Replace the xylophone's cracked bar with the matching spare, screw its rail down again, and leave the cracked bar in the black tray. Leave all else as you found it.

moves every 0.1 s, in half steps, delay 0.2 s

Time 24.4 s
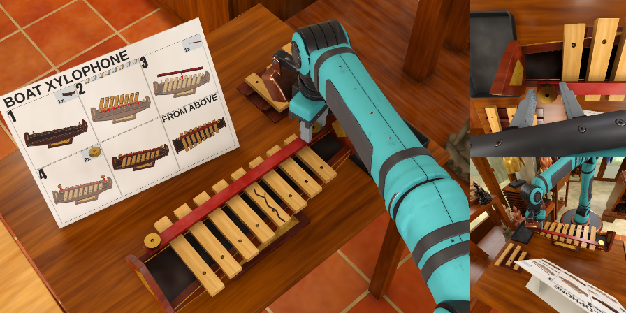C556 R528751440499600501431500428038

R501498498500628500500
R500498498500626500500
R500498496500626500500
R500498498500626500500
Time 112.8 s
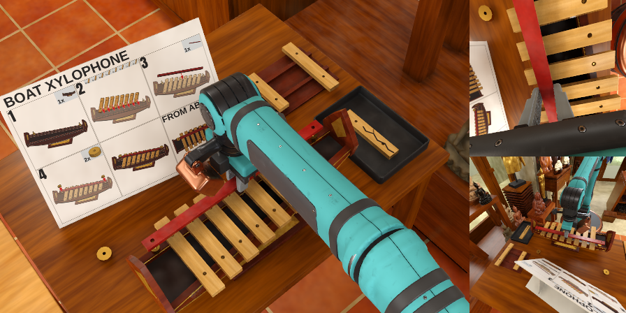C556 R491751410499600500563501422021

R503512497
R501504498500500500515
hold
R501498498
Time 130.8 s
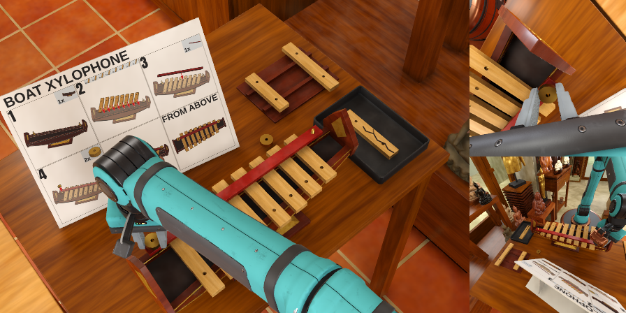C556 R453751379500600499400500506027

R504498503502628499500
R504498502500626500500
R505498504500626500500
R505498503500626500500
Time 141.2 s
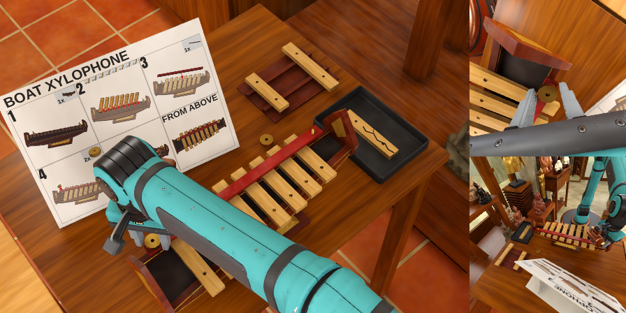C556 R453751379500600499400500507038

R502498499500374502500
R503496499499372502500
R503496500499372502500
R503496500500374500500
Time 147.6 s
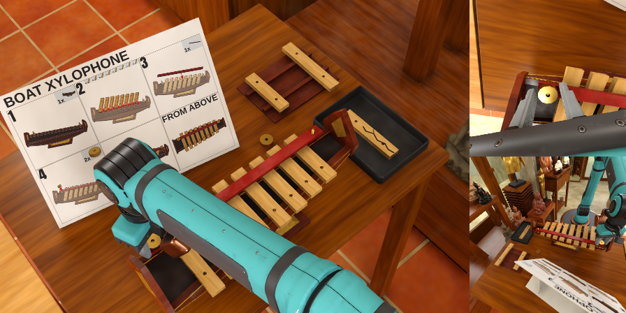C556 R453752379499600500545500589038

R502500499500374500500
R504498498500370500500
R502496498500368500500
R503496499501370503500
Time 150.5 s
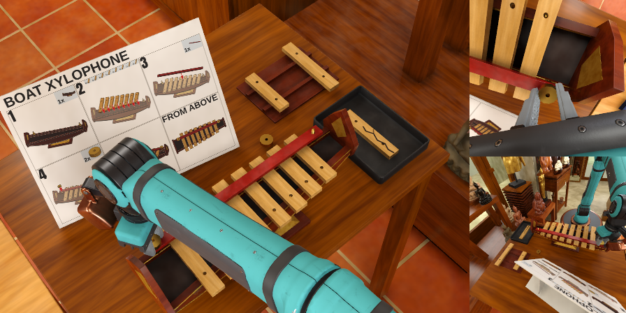C556 R453752379501600500460500409027

R503498500500634500500
R503498502500632500500
R504498502500632500500
R504498501500632500500
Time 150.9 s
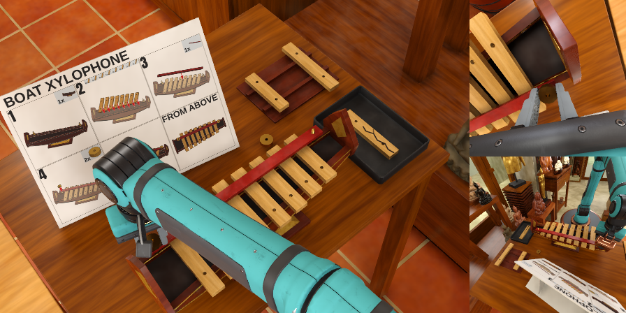C556 R453752379500600499405500469027

R504498500500634500500
R504498501500628500500
R504498500500610500500
R506498501500590500500
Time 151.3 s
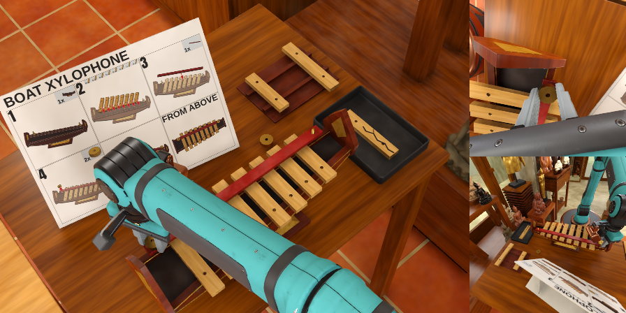C556 R453752379500600499413500550027

R504498501500574500500
R504498501500564500500
R504498500500558500500
R504498500500552500500
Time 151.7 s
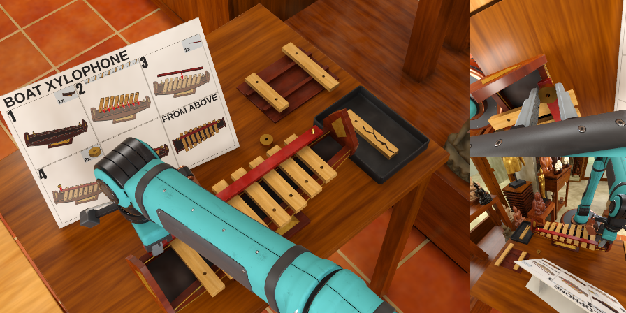C556 R453752379499600500453500588027

R504498500500544500500
R504498499500536500500
hold
hold
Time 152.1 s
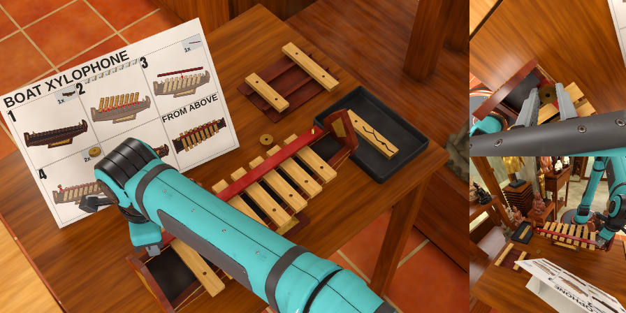C556 R453752379499600500481500598027

hold
R502498498500500500500
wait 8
R502498498500500500515
R502498498500500500513
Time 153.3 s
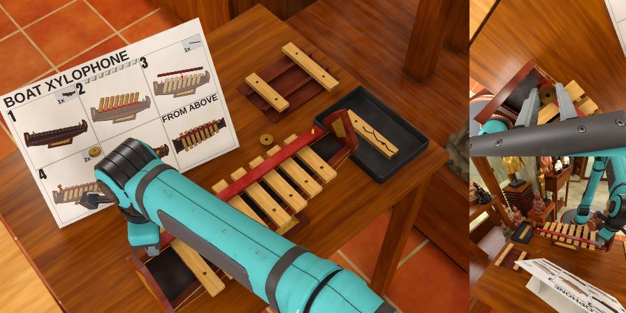C556 R453752379499600500487500599027

hold
hold
R502488500
R504468502500502498500
R507450505498496498500
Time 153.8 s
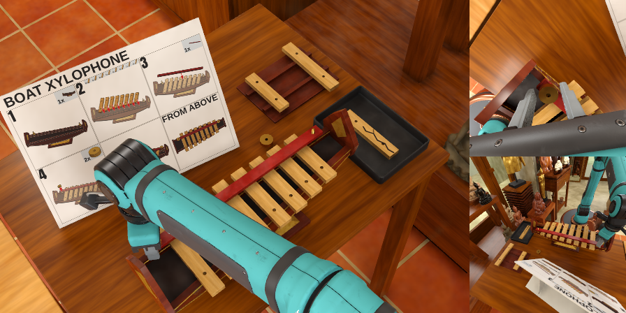C556 R453752379499600500487500599040

R513448512498482498505
R520458521500462500500
R527476533500440500497
R535488545500420500500
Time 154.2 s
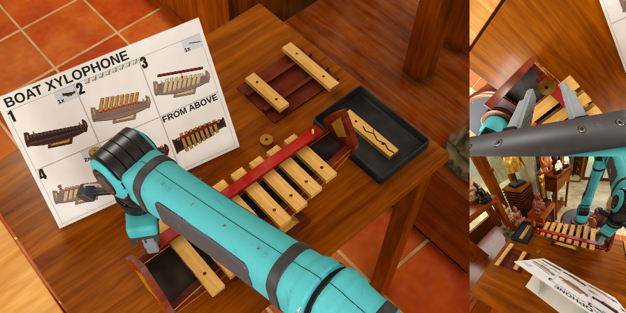C556 R454745380500600499484501599045

R540494556500402500500
R547496564500390500500
R548494564502384501500
R548494564501384501500
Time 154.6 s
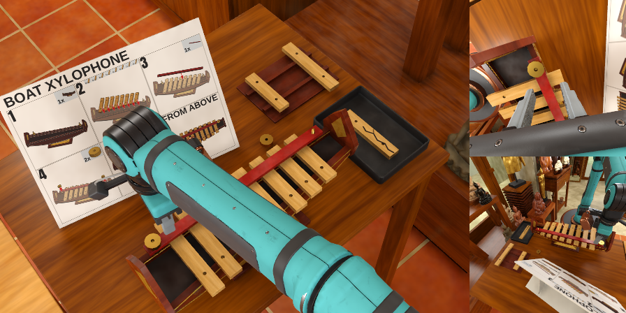C556 R459742388501600499441501581042

R547494565501384502500
R547494565500384500500
R547496565500384500500
R548496567500384500500
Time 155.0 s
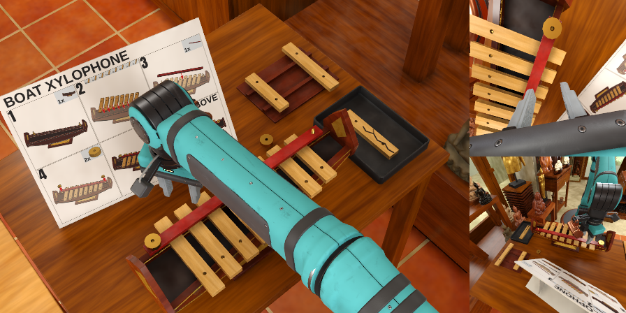C556 R467742400500600500402500521042

R549496564500384500500
R550498564500384500500
R548496565502384501500
R548496564502384501500
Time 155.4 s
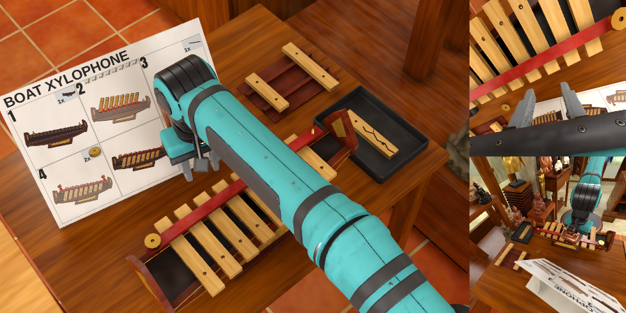C556 R476741412500600499413500450042

R549494563501384502500
R549496565500384500500
R551496566500384500500
R549494564500388500500
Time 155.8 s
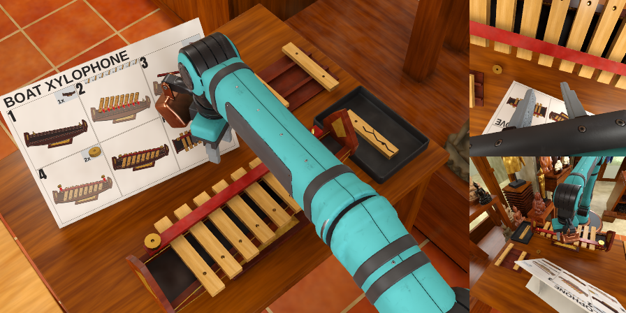C556 R484741424500600500470500405042

R547494563500398500500
R549500569500420500500
R555506577500444500500
R558518584500468500500
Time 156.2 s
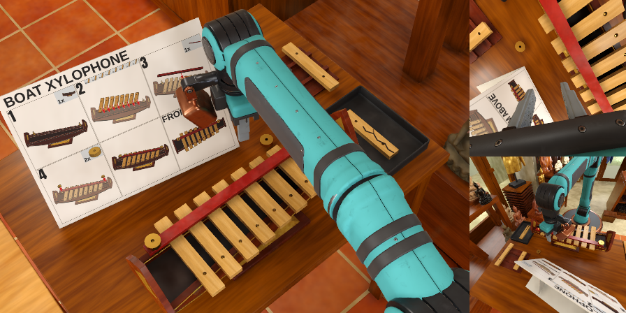C556 R493741436500600500539500408042

R557532580
R541562558
R527588534
R510608510
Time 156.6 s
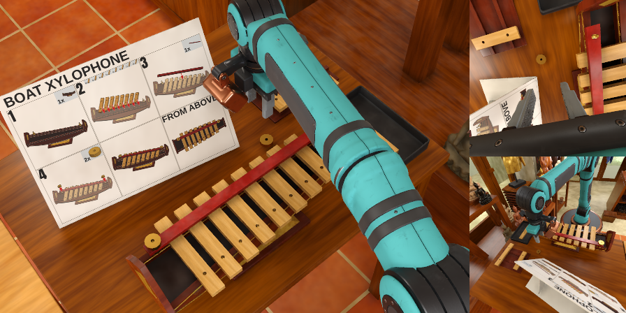C556 R503744451499600499562500421042

R504608498
R499588494
R499562494
R500532497
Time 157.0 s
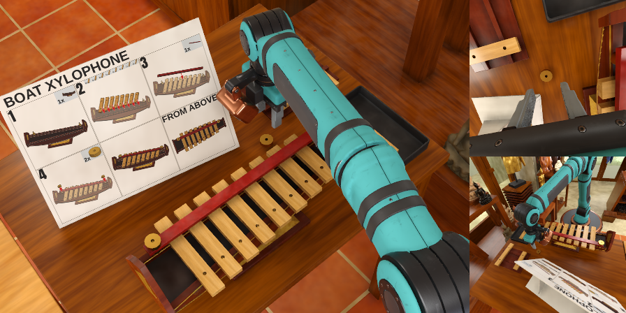C556 R507762455500600499562500421042

R500512497
hold
hold
hold
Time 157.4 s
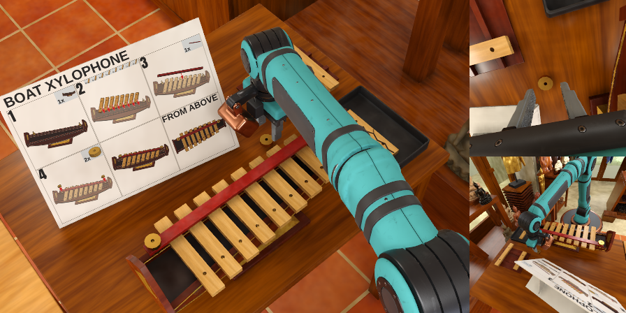C556 R507771455500600499561500421042

hold
hold
hold
R500498497
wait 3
R497516500501500498500
R498532503
R496546502
R497542500
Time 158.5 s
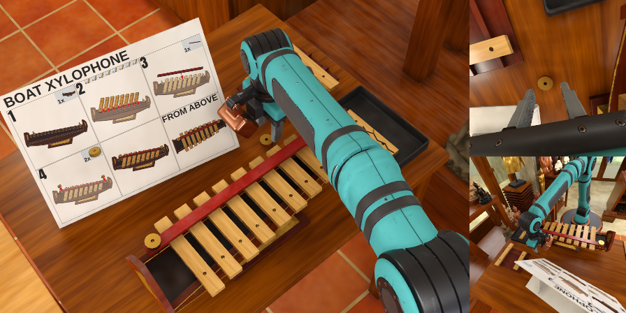C556 R506771455500600500561500421042

R497536498
R500530497
R500518497502500501500
hold
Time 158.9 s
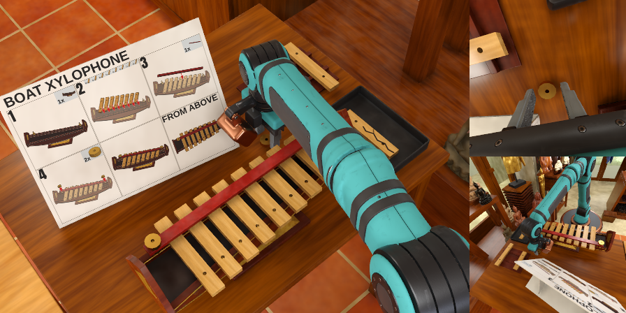C556 R506780455500600500561499421042

hold
hold
R498498499500500500482
hold
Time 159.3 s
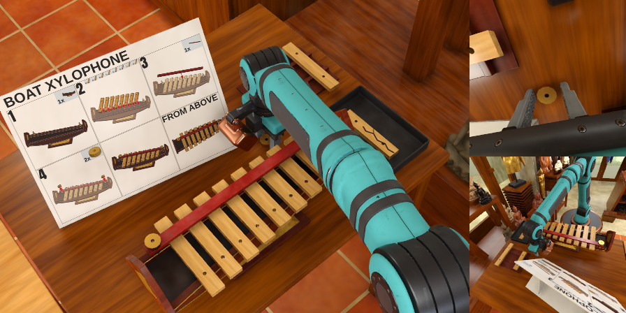C556 R506782455500600500561500421042

hold
R501498498
hold
R501498498500500500495
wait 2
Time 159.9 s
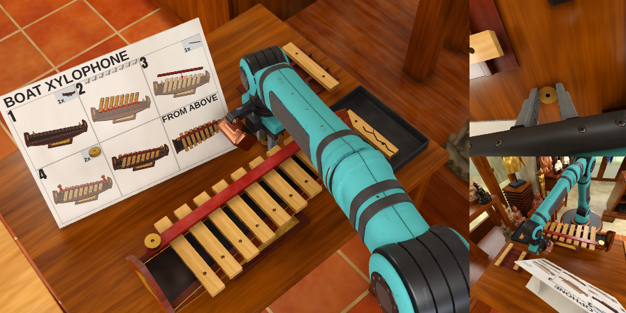C556 R505782455500600500561500421027

R498476499
R498448499
R498410496
R499382494
R500364497
R501358498500498500500
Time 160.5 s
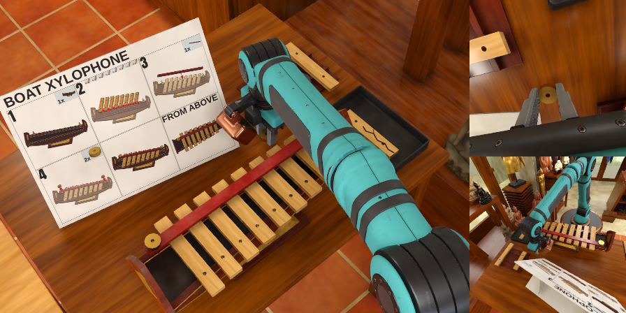C556 R505775455500600500561500421027

R509374495500490500500
R519396485501478498500
R537434473501456498500
R556464464500436500500
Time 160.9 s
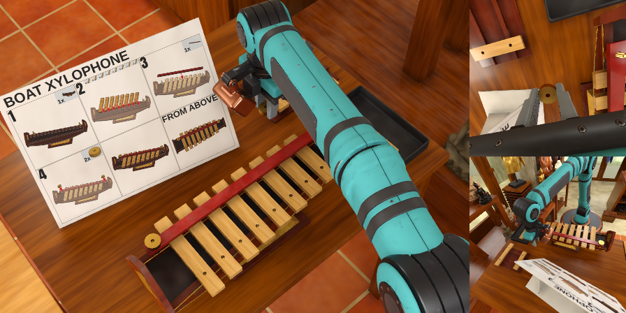C556 R506751455500600500563500422027

R574486452499416499500
R584492444499408498500
R578496447499412498500
R566498455499426498500
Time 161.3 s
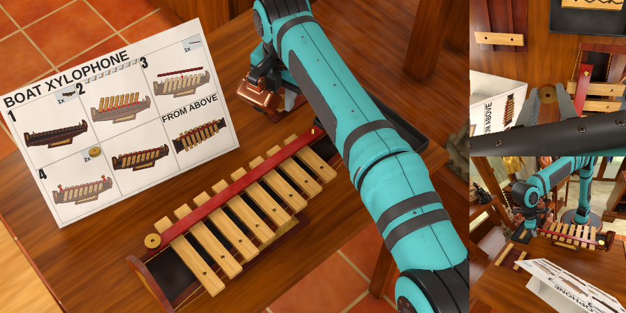C556 R513742450500600501583501444027

R544508469500448498500
R528518478500468498500
R514528489500484500500
R506528492
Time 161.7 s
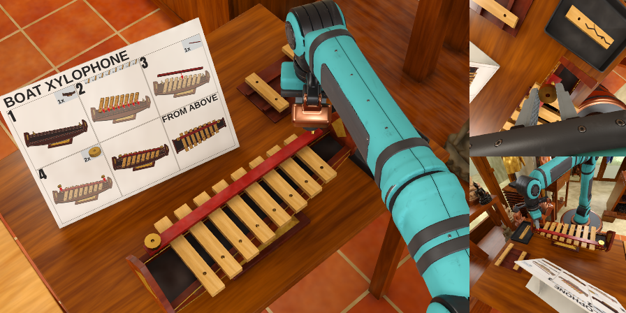C556 R527742441500600500600500496027

R502518494
R500506496
hold
hold
